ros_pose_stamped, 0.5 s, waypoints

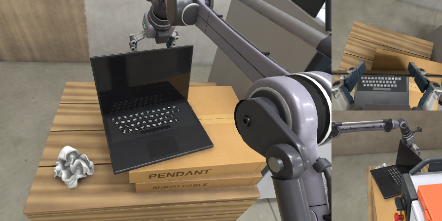R 624 -410 1001, 39 -24 -89, -51 -86 0, 106. Camera 223 57 1368, 39 -57 -72, -77 -63 9
pose: {position: {x: 0.6238, y: -0.4097, z: 1.0005}, orientation: {x: 0.937, y: -0.257, z: 0.228, w: 0.063}}
gripper: {position: 0.1060}

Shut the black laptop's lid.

pose: {position: {x: 0.5746, y: -0.3803, z: 1.0010}, orientation: {x: 0.949, y: -0.263, z: 0.170, w: 0.045}}
